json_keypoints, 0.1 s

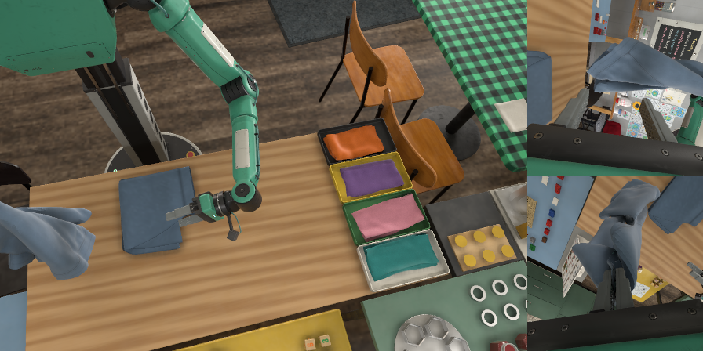R 525 -177 660, 26 0 -97, -65 74 -17, 4. L 570 186 322, 0 -96 -26, 0 -26 96, 70. Base. Camera 911 314 1293, -39 13 -91, 25 97 3
{"right": {"points": [493.9, -177.1, 775.5, 532.5, -185.4, 661.6, 517.2, -167.8, 657.6]}, "left": {"points": [570.6, 302.2, 354.0, 570.4, 174.6, 365.5, 570.1, 198.3, 279.0]}, "base": [0.0, 0.0, 0.000]}

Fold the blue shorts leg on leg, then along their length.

{"right": {"points": [491.7, -172.3, 777.4, 529.8, -180.1, 663.4, 516.0, -164.1, 659.7]}, "left": {"points": [569.1, 305.8, 353.7, 568.9, 178.3, 365.7, 568.8, 201.7, 279.1]}, "base": [-14.7, 30.2, 0.000]}
